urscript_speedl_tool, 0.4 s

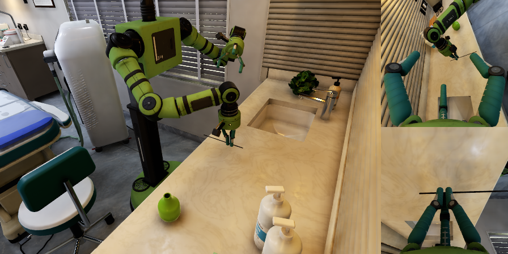R 136 562 729, 7 100 3, -99 7 12, 7. L 157 307 944, -27 36 -89, -88 27 38, 102. Camera 1474, -3 55 84, 100 5 0

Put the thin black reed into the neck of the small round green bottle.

speedl(in_tool([0.130, 0.023, -0.102, 0.57, -0.08, 0.38]), a=5) # right
rq_move(255) # right
speedl(in_tool([0.000, 0.000, 0.000, 0.00, 0.00, 0.00]), a=5) # left
rq_move(0) # left
